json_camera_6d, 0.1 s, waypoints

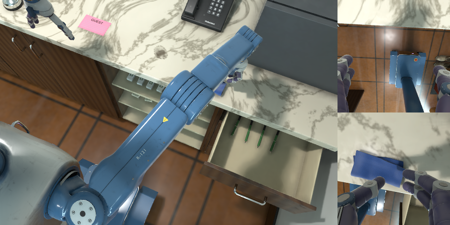R 207 -137 1054, -9 31 95, 97 24 1, 28, tips 0 -23 145, 12 22 146, -12 22 147. L -404 -288 977, 0 40 92, 92 36 -15, 126, tips 0 75 145, 12 -74 147, -12 -74 147. Camera 1208, 0 -39 -92
{"right": {"position": [0.207, -0.137, 1.054], "rotation": [0.219, -0.920, 0.324, 0.972, 0.236, 0.015], "gripper": 0.028, "thumb": [0.000, -0.023, 0.145], "index": [0.012, 0.022, 0.146], "middle": [-0.012, 0.022, 0.147]}, "left": {"position": [-0.404, -0.288, 0.977], "rotation": [0.396, -0.842, 0.366, 0.918, 0.365, -0.153], "gripper": 0.126, "thumb": [0.000, 0.075, 0.145], "index": [0.012, -0.074, 0.147], "middle": [-0.012, -0.074, 0.147]}}

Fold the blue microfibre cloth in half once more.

{"right": {"position": [0.197, -0.139, 1.050], "rotation": [0.211, -0.920, 0.329, 0.971, 0.237, 0.040], "gripper": 0.029, "thumb": [0.000, -0.023, 0.145], "index": [0.012, 0.023, 0.146], "middle": [-0.012, 0.021, 0.147]}, "left": {"position": [-0.405, -0.289, 0.977], "rotation": [0.396, -0.843, 0.365, 0.918, 0.365, -0.153], "gripper": 0.126, "thumb": [0.000, 0.075, 0.145], "index": [0.012, -0.074, 0.147], "middle": [-0.012, -0.074, 0.147]}}
